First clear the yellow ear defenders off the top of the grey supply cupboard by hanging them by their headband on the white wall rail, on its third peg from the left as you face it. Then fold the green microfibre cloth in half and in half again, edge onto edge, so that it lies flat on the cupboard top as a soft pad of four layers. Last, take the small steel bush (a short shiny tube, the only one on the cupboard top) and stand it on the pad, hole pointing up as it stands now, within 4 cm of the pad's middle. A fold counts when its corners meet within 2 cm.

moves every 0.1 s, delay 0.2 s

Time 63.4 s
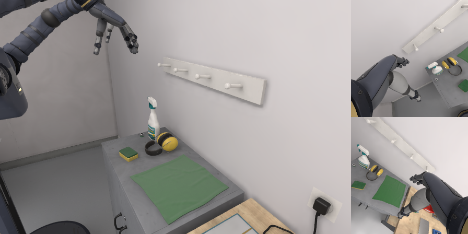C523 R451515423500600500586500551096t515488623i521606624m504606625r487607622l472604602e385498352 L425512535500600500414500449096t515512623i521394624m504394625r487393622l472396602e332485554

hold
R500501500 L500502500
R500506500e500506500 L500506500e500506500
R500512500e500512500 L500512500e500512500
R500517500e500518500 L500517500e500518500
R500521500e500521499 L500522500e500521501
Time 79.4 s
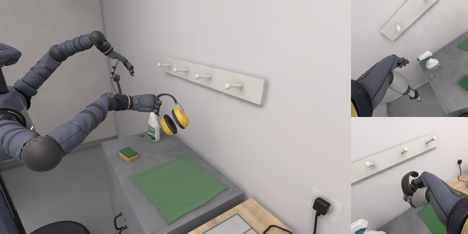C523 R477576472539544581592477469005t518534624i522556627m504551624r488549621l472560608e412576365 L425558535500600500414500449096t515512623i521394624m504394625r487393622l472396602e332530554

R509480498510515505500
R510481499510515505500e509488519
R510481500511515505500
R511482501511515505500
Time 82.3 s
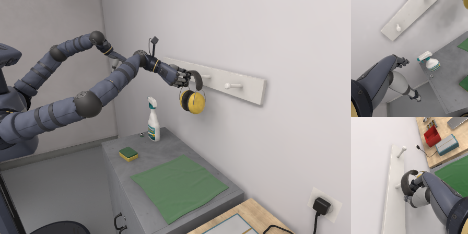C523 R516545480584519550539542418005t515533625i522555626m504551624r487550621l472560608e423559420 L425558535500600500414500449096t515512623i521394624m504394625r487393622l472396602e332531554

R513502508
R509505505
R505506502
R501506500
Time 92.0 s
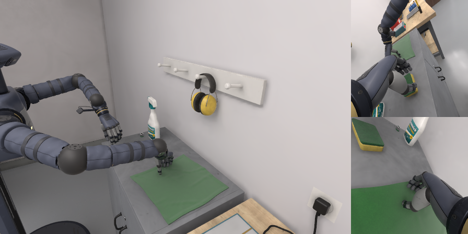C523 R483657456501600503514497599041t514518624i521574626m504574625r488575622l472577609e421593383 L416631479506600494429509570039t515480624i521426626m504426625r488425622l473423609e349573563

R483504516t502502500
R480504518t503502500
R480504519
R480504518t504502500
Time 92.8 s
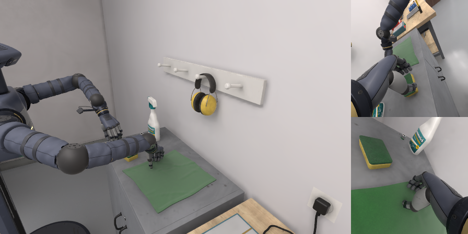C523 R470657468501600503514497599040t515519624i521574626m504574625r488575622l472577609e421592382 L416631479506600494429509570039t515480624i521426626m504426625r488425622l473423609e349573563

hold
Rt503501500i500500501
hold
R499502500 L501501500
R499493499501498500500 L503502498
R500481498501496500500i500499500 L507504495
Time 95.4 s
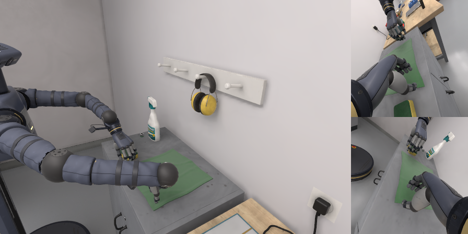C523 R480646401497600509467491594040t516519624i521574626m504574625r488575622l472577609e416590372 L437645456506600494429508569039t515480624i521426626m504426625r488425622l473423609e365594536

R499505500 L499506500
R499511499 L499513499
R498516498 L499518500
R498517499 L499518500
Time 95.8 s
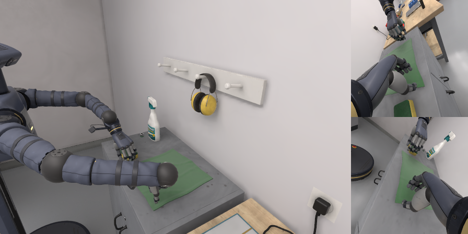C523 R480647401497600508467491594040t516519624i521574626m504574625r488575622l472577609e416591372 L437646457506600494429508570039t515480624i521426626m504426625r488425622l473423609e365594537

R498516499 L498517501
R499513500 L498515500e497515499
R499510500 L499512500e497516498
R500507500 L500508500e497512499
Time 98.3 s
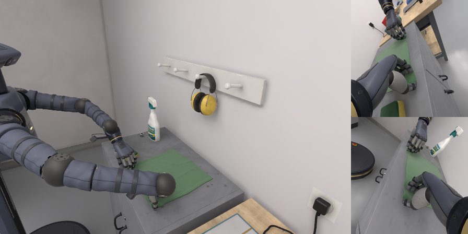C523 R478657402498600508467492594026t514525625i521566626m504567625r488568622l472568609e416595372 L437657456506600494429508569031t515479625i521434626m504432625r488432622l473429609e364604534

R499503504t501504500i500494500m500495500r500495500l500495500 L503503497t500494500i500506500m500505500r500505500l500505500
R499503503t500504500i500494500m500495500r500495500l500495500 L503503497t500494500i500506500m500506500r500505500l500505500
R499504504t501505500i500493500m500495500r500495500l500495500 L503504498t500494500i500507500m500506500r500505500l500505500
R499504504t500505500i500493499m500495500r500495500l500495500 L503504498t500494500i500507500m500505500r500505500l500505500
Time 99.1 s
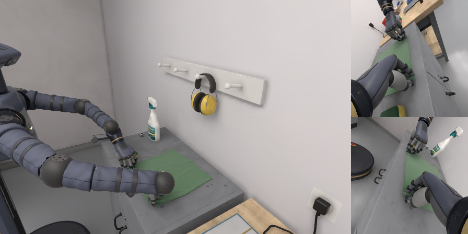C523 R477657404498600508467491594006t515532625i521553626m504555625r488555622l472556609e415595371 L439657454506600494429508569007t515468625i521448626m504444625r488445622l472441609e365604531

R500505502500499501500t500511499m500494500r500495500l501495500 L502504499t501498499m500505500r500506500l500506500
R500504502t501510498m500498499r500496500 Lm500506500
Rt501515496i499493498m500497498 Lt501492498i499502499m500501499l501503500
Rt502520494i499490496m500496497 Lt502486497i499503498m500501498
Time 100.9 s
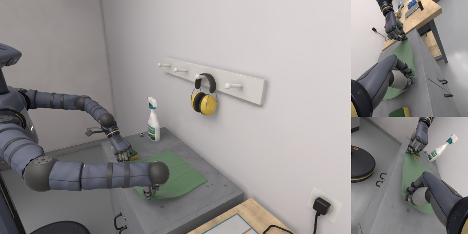C523 R472644401497600508466491594001t514534626i521549625m504551626r488547622l473549609e410589361 L435644449506600494429509569001t514464625i520448626m504448625r488453622l473451610e366598533

R475472482 L475471484e501482501
R475475482 L475474484e501477500
R479480485500500500500e488495489 L478479486e501474499
R484485488e485495488 L483485490e500479498
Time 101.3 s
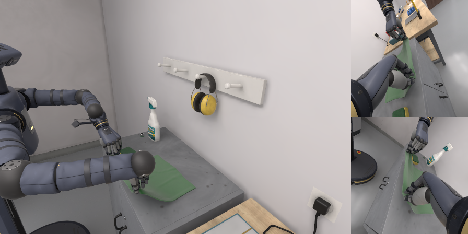C523 R462631394498600508467492594001t514534626i521549625m504551626r488547622l473549609e400585351 L425631443506600494428509569001t514464625i520448626m504448625r488453622l473451610e366589534

R491493493 L491492495e500490499
hold
L500500500
hold
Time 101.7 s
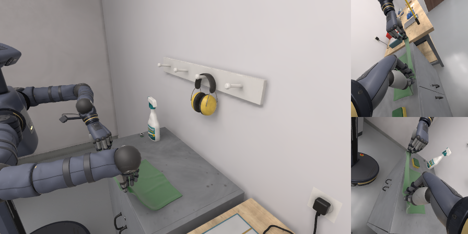C523 R455624389498600508467492594001t514534626i521549625m504551626r488547622l473549609e393584345 L418624439506600494428509569001t514464625i520448626m504448625r488453622l473451610e367581533

hold
L499500500
hold
L499500500
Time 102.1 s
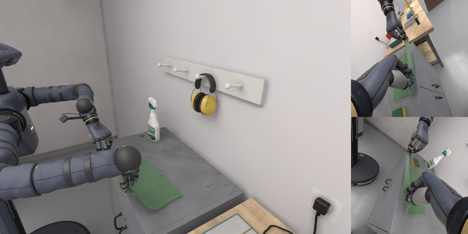C523 R456624389497600508467492594001t514534626i521549625m504551626r488547622l473549609e393584345 L418624439506600494429508569001t514464625i520448626m504448625r488453622l473451610e367581533

hold
hold
R507502505500503500500 L507503505499500500500
R516505511500506500500 L516505511498500501500
R524507516500508500500 L524508516498500502500
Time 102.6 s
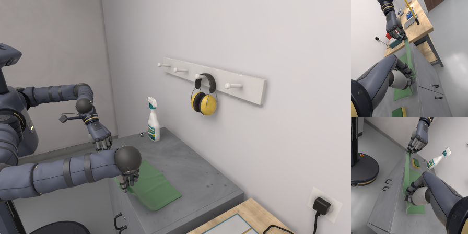C523 R456624389497600508467492594001t514534626i521549625m504551626r488547622l473549609e393584345 L418624438506600494429508569001t514464625i520448626m504448625r488453622l473451610e367581533

R529509519500509500500 L528509519497500501500
R530511519500510500500 L529512519497499501500
R529513518500510499500 L528513519497499501500
R527514517500510499500e516501515 L526515517497500501500i500509497
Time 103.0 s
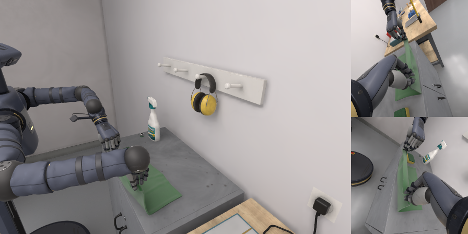C523 R465627395498600508477491597001t513534626i521549625m504551626r488547622l473549609e399585350 L427627444504600491429509569001t514464625i520448626m504448625r488453622l473451610e366585534

R526517517500510499500 L526517517497500501500
R526519517500510499500 L525519516498499501500
R525522516500510500500 L524522516498499501500
R524523515500510500500 L523524515497500501500
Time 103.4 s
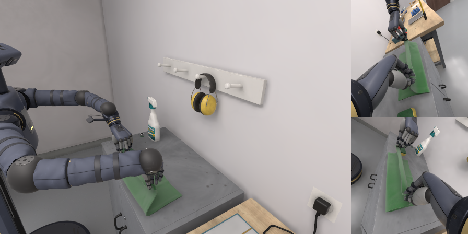C523 R477633402499600509492491599001t513534626i521549625m504551626r488547622l473549609e407586358 L438633451502599486428511569001t514464625i521449626m504448625r488453622l473451610e366592533

R522524514499510499500 L521525514497500501500
R520525513499509499500 L519526513498499501500e501510487
R518525512500508499500 L517525511498499500500e502504487
R515522509 L514521509
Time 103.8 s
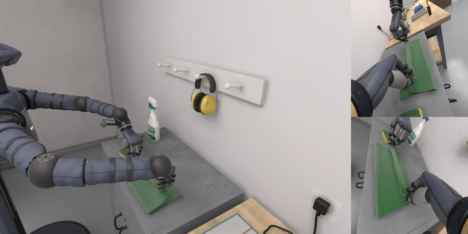C523 R487643409500600508506492599001t513534626i521549625m504551626r488547622l473549609e413590366 L448643458500598483427512568001t514464625i522449626m504448626r488453622l473451610e366600529

R511516507 L510515506
R506508504 L505508504
hold
hold
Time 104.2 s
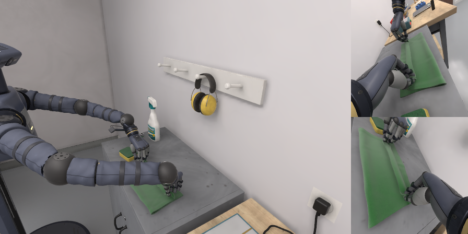C523 R494652413501600509513491599001t512534626i521549625m504551626r488547622l473549609e417594374 L454652461500598481427513567001t514464625i522449626m504448626r488453622l473451610e367602523

hold
L500500500
hold
Rt503516495i500495498m500497498r499503500l499503501 L500500501t502488496i499505498m500502499r500498500l499498500
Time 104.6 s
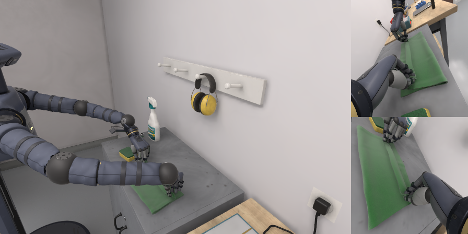C523 R494653414502600509513491599001t512534626i521549625m504551626r488547622l473549609e417594374 L454653462500598481427513567001t514464625i522449626m504448626r488453622l473451610e367603522

Rt503502498i501509502m500509500r499511501l497514502 Lt501499498i500494500m500492500r499489501l498492501
R502499499t503487499i501524501m500524501r498526501l498526501 L500499503t501512500i500483501m500483501r499480501l498480501
R504499499t502481498i500528500m500525499r499527500l500526499 L500499504t501517500i499481500m500480500r500479500l500478500
R505498499t501481499i499522498r501518499 L500498506t501516500i499485499r501487499l501485499
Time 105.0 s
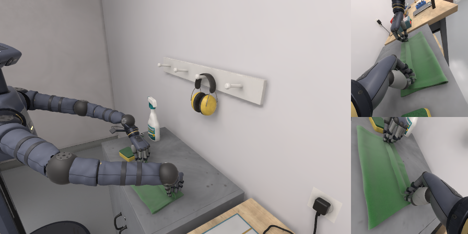C523 R494653414502600508513491599002t513534626i521549625m504553626r487551622l472553610e417594374 L455653462500598481427513567002t514464624i521447626m504446626r487450622l472449610e367603522

R505496498t500490499r502509499l502509499 L499496507t500508500i500491499r501492499l501493499
R506492498t500497500i500504500 L498492507r500494499l501494499
R505488497 L497488506i500498500
R504485497500502500500 L497485505r500498500
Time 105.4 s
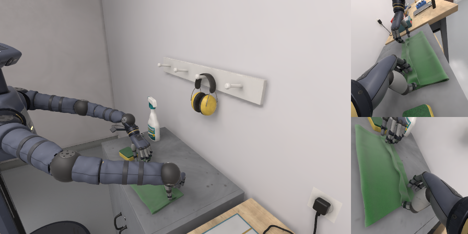C523 R496652413502600509513491599047t515516624i521578625m504578625r487577622l472579609e419594377 L455652464500598481427513567038t515480624i521428625m504426626r488429622l472427610e367602524

R501484498500503500500 L496481503
R499485499500507500500 L496481502
R498487499499513501500e490489476 L496484501
R498489500500517501500 L495486501
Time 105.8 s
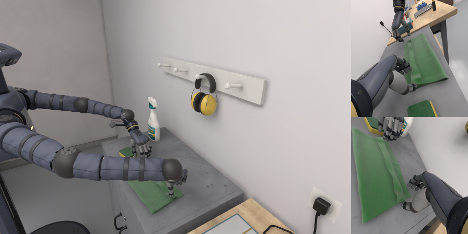C523 R498647412502600508515491598049t515515624i521579626m504578625r488579622l473581610e419592378 L453646466501598481427513567040t515481624i521426625m504426626r487425621l472423609e366600528

R497490501500519500500 L494487501501501500500
R495491501500519500500 L493489502501502500500e498491509
R494491502500519500500 L491489501501502499500
R493492503500520501500 L490490502501502499500
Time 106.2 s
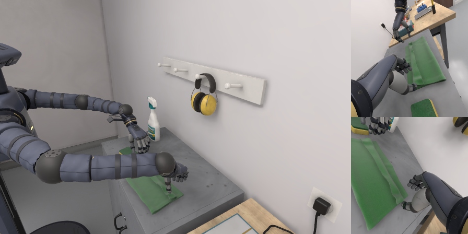C523 R497642411502600507537493592049t515515624i521579626m504578625r488579622l473581610e414588367 L451640467501598482427513567040t515481624i521426625m504426626r488425622l472423609e366597532

R492493504500520501500 L489492502501502499500
R491495504500519500500 L488493502501502499500
R491497504500519500500 L488494502501503499500
R490499505500520501500 L487495502501503499500
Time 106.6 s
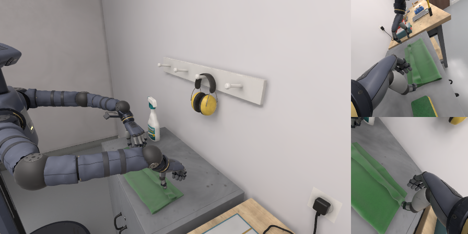C523 R494639412503600506562493578049t515515624i521579626m504578625r488579622l473581610e407586359 L447636467501599483429513570040t515481624i521426625m504426626r488425622l472423609e365594537

R490500505500520501500 L487496502501502499500
R490500505500520501500 L487497502501502499500
R491500504500520501500 L486497502501502499500
R491501504499520501500 L486498503501502499500
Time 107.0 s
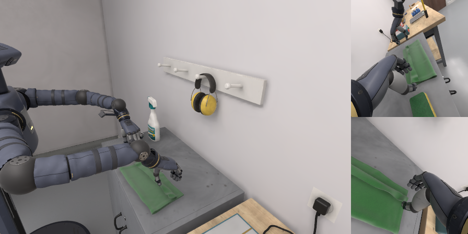C523 R490638414505600504582494557049t515515624i521579626m504578625r488579622l473581610e403584354 L442634468503599485432513572040t515481624i521426625m504426626r488425622l472423609e363592542

R490502504499520501500 L486499503501502499500
R490502505500520500500 L486499502501502499500e495495511
R491502505500519500500e503498502 L486499502501503499500
R491503505500519501500e506497505 L486499502501503499500
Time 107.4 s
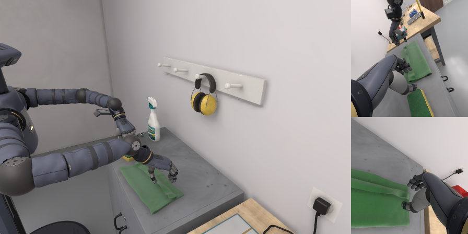C523 R486638416504600502595495531049t515515624i521579626m504578625r488579622l473581610e402584353 L436633469504599486434513574040t515481624i521426625m504426626r488425622l472423609e360592547

R492504505500520501500e508498507 L486500502501502499500
R493505504499519501500e509501508 L487500502501502499500
R494506503499517501500e509501508 L488499502501502499500
R496508502500513501500e508501507 L486499502501502499500
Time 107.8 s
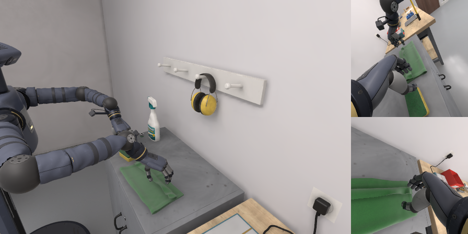C523 R483640418504600501600496503049t515515624i521579626m504578625r488579622l473581610e404584355 L431633470505599488437513577040t515481624i521426625m504426626r488425622l472423609e358590552

R498512501500508500500e505501506 L483498502502503499500
R499511500 L485498502
R499506501
hold
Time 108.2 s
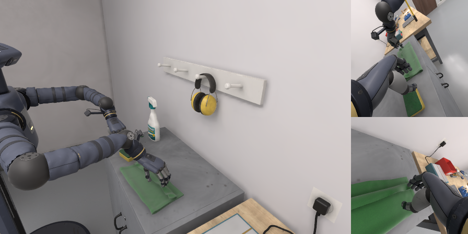C523 R481643418504600500599496484049t515515624i521579626m504578625r488579622l473581610e407584358 L425632471507599489440513579040t515481624i521426625m504426626r488425622l472423609e356589556

L500500500
hold
R497500504500498501500t500492500i500508500m500508500r500508500l500508500 L498500502
R493499511500493501500t500489500i500510500m500511500r500511500l500510499 L495499505500499499500
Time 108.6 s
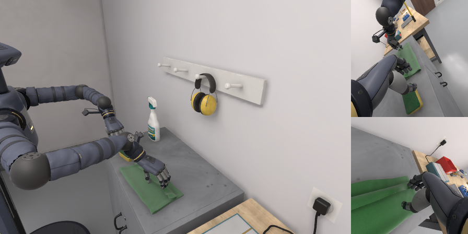C523 R481645419504600500599496483049t515515624i521579626m504578625r488579622l473581610e407584358 L423632471507599490441512580040t515481624i521426625m504426626r488425622l472423609e355589557

R488499519500489501500 L492498507500498499500
R485499524500486500500 L491497509500497500500
R483500528500483500500 L489497511499496500500
R482500529500482501500 L488498511499496500500
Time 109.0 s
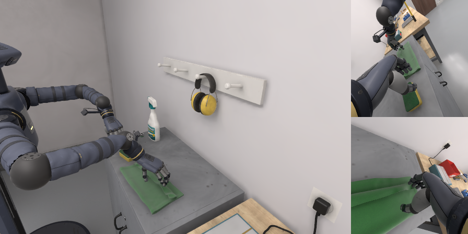C523 R478645423503600500600497492067t515506624i521588626m504588625r488589622l473591609e407584358 L421632473508599490440513579040t515481624i521426625m504426626r488425622l472423609e353588559

R482499530500482501500 L488498511500497500500
R482499530500482501500 L489497511500497500500
R482499530500482501500e507497507 L489497511500496500500
R482499530500483501500e508497509 L489497511500496500500
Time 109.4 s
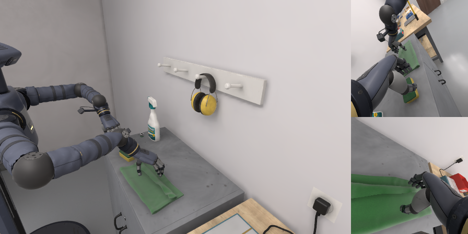C523 R471645435502600500598498518070t515504624i521589626m504589625r488590622l473591609e408585359 L416630477508599490436513575040t515481624i521426625m504426626r488425622l472423609e349587564

R482499530500483501500e507498508 L488497512500497500500
R482499530500482501500e508500510 L488497512500497499500
R482502530500484501500e509500511 L488497512500497499500
R482507531500487501500e511501516 L488497511500498500500
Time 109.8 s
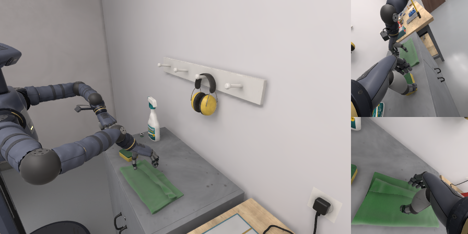C523 R463645448501600500591499542070t515504624i521589626m504589625r488590622l473591609e411584363 L412629482509599490432514572040t515481624i521426625m504426626r488425622l472423609e344586569

R484515528500491501500e511503517 L488497512
R488523521 L488497512
R492525512 L490497510
R495522506 L492498506
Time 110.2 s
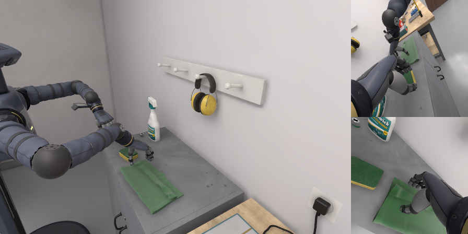C523 R456648460500600499581501559070t515504624i521589626m504589625r488590622l473591609e415584369 L406628487511599490430514570040t515481624i521426625m504426626r488425622l472423609e338586574

R498514502 L495499504
hold
R500501500
hold
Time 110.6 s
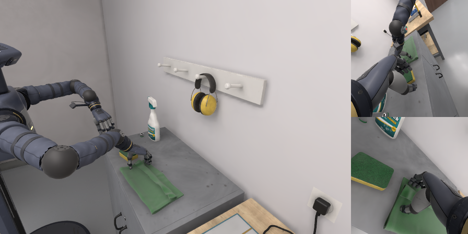C523 R453657464499600500580501560070t515504624i521589626m504589625r488590622l473591609e417588373 L403627490510599490430514570040t515481624i521426625m504426626r488425622l472423609e334585577

hold
hold
hold
L501499500
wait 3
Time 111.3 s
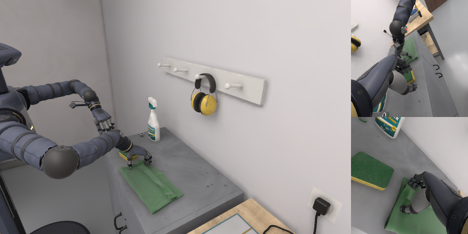C523 R453657464499600500580501560070t515504624i521589626m504589625r488590622l473591609e417588373 L403627491510599490430514570040t515481624i521426625m504426626r488425622l472423609e334585577

R500501500
hold
R500502500t501500501
hold
R500502500
Ri500501500r500498500l500498501
Rt501504500i500498500m500498500r500494500l500495501
Rt501509500i500496500m500497500
Rt501511500i500495500m500497500
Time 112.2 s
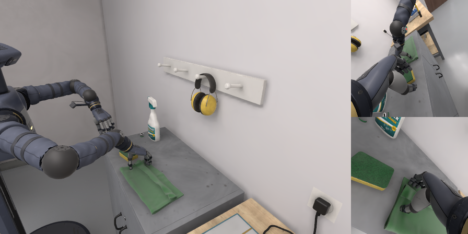C523 R453657464499600500580501560070t515504625i521589626m504589625r488590622l473591609e417588373 L403627490510599490430514570040t515481624i521426625m504426626r488425622l472423609e335585577

R500502499t500507500i500498500m500499500r500501500l499501499
R499502499t500496501i500506501m500506501r500508500l499507498
R498502498t500485500i500511501m500513500r500514500l499512496
R497503498t500481499i500512500m500514500r500513499l500513495
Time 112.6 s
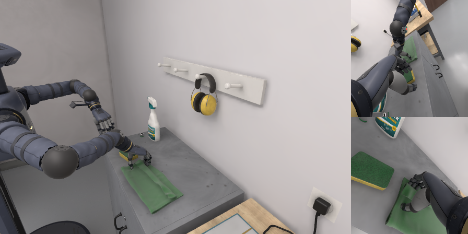C523 R453657464499600500580501560060t515511625i521585626m504587625r488584622l473586609e417588373 L403627490510599490430514570040t515481624i521426625m504426626r488425622l472423609e335585577

R497503497t500483497i500512498m500511499r500510499
R497502497t501487497i500510498m500508499
R497502497t501491498i500505499m500502500r500503500l500501500
R497501498i500499500m500499500
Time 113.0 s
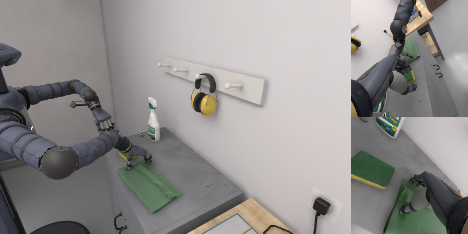C523 R452657463499600500580501560090t514495625i521599626m504601625r488600621l472600604e417588372 L403627491510599490430514570040t515481624i521426625m504426626r488425622l472423609e334585577

R497501499
Rt500501500
R500501500t500503501
Rt501504501
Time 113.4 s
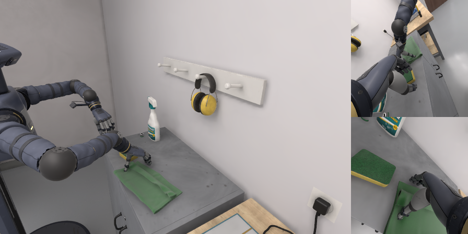C523 R451657462499600500580501560096t515486622i521602625m504603625r488603621l472601604e416588371 L403627491510599490430514570040t515481624i521426625m504426626r488425622l472423609e335585577

Rt501505502
Rt500506502
Rt500506502
R500500500t500508501i500495500m500495500r500495500l500498501
R499495499t500508501i500494500m500494500r500494500l500497501
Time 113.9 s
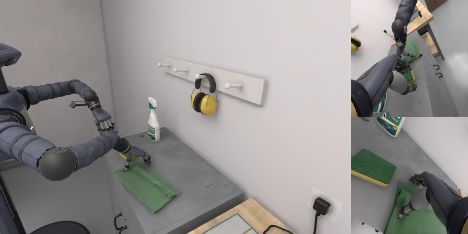C523 R451657462499600499580501560096t515488623i521602625m504602625r488603621l472601604e416588371 L403627490510599490430514570040t515481624i521426625m504426626r488425622l472423609e335585577

R497489497500498500500t500508501i500494500m500494500r500494500
R493488494500495500500t500504501i500499501m500499501r500493500l500496502
R490492491499493500500t500507501i500496501m500498501r500493500l500494503
R489499490499492501500t500502500i500498500m500499500r500496500
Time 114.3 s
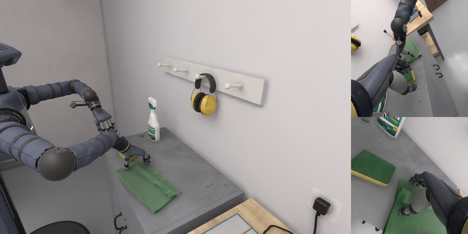C523 R450655462499600499580502560085t515496624i521595625m504597625r488597621l473598605e415587370 L403627491510599490430514570040t515481624i521426625m504426626r488425622l472423609e335585577

R490504491499492502500t500505501i500496500m500497500r500498500l500496502
R494509494499495501500t500508501i500496500m500497500r500504500l500503499
R497512498t500499500i500502500m500499500
Rt500496499
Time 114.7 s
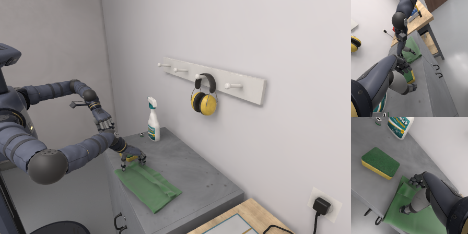C523 R446654458498600498573503569078t515501625i521592626m504595625r488591621l473592608e412587365 L403627490510599490430514570040t515481624i521426625m504426626r488425622l472423609e334585577

R500503500
Rt500495499i500503499m500501500
Rt500496499m500501500
Rt500495499i500504499m500503500r500501500l500501500
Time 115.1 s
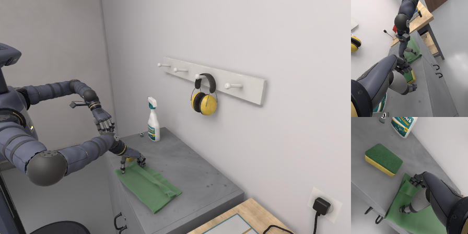C523 R445657457498600497571503570077t515502625i521593626m504594625r488595621l473596607e412587365 L403627491510599490430514570040t515481624i521426625m504426626r488425622l472423609e335585577

R501502500500500501500t500486498i500509500m500512500r500507500l499507496
R502503501499500502500t501483496i501515497m500517499r500511500l499508496
R503503502t501485496i501514496m500517499
R503503503t500494498i501508496m501512499r500505500
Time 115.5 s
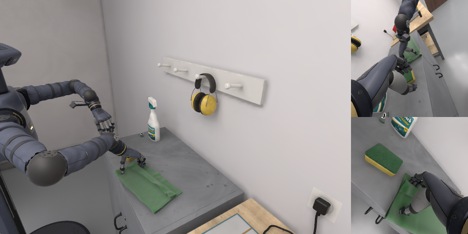C523 R445657457498600498571503570087t515495624i521597626m504596625r488597621l472597606e412587365 L403627490510599490430514570040t515481624i521426625m504426626r488425622l472423609e335585577

R503503503t500503501i500506497r500502500
R502503503t500506502m500502500
R502503503
R503503502i500503498m500498501
